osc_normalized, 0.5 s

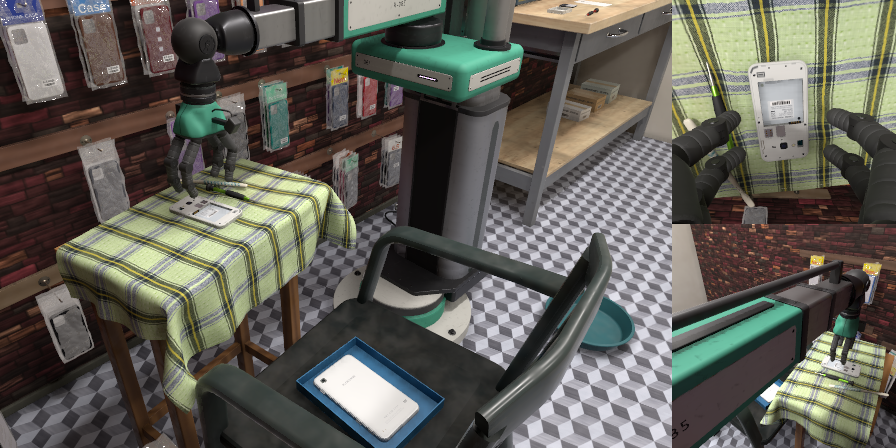R 714 44 802, 9 2 -100, 97 22 9, 73, tips 19 -45 147, 18 45 146, -18 45 147, -18 -44 146. Camera 1144 822 1246, -60 -60 -53, -71 71 0

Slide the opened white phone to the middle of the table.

[0.002, 0.000, 0.313, -0.001, 0.006, 0.000, -0.17, 0.000, 0.000, 0.000, 0.000, 0.000, 0.000, 0.000, 0.000, 0.000, 0.000, 0.000, 0.000]
